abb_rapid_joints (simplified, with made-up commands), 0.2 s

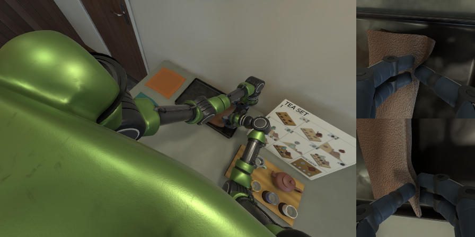R joints -9 6 99 54 -87 104, 520 -24 58, 11 28 -95, 0 -96 -28, 1, tips 0 -9 143, 12 10 145, -12 9 145. L joints -22 44 47 20 -78 107, 691 -25 58, 11 28 -95, 0 -96 -28, 0, tips 0 7 142, 12 -9 144, -12 -10 145. Torso joints 604. Base. Head 37 65. Camera 83 36 807, 33 25 -91, 61 -80 0
T_ROB_R: MoveAbsJ [-9.2,6.4,99.0,53.9,-86.6,103.9], v10, fine, tool0;
T_ROB_R: g_MoveTo 1.0;
T_ROB_R: Set_thumb [0.0,-8.7,143.5];
T_ROB_R: Set_index [11.5,9.8,145.2];
T_ROB_R: Set_middle [-11.5,9.0,144.8];
T_ROB_L: MoveAbsJ [-22.4,44.3,46.8,20.3,-77.6,107.5], v10, fine, tool0;
T_ROB_L: g_MoveTo 0.0;
T_ROB_L: Set_thumb [0.0,7.0,141.9];
T_ROB_L: Set_index [11.5,-8.8,144.4];
T_ROB_L: Set_middle [-11.5,-9.9,144.8];
Set_torso [604.5];
Set_base [0.0,0.0,0.0];
Set_head [37.3,65.3];

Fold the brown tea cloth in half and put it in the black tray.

T_ROB_R: MoveAbsJ [-5.8,5.5,98.2,57.4,-87.7,100.8], v80, fine, tool0;
T_ROB_R: g_MoveTo 0.0;
T_ROB_R: Set_thumb [0.0,3.3,137.9];
T_ROB_R: Set_index [11.5,-1.2,141.2];
T_ROB_R: Set_middle [-11.5,0.4,141.6];
T_ROB_L: MoveAbsJ [-24.4,47.6,39.6,18.1,-73.9,108.5], v150, fine, tool0;
T_ROB_L: Set_thumb [0.0,-1.4,137.9];
T_ROB_L: Set_index [11.5,-1.7,141.4];
T_ROB_L: Set_middle [-11.5,-2.4,141.6];
Set_base [-0.1,0.0,0.0];
